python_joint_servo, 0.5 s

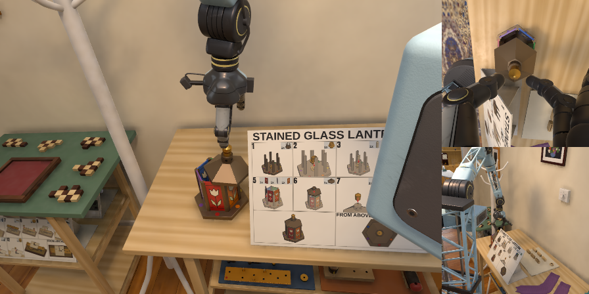R joints -8 59 -14 111 71 17 -23, 670 -32 257, 8 9 -99, 71 -70 -1, 36, tips 0 -30 176, 30 120 161, 0 29 178, -30 123 159. Torso joints 888. Camera 143 308 680, 69 -42 -60, -59 -79 -13
arm.servo_j([-0.145, 1.031, -0.251, 1.934, 1.236, 0.302, -0.407])
arm.gripper.move(0.036)
arm.move_thumb(0.000, -0.030, 0.176)
arm.move_index(0.030, 0.120, 0.161)
arm.move_middle(0.000, 0.029, 0.178)
arm.move_ring(-0.030, 0.123, 0.159)
torso.move(0.888)

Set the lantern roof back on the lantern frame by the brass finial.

arm.servo_j([-0.114, 1.086, -0.210, 1.903, 1.300, 0.261, -0.470])
arm.move_index(0.030, 0.125, 0.156)
arm.move_middle(0.000, 0.028, 0.178)
arm.move_ring(-0.030, 0.125, 0.156)
torso.move(0.889)
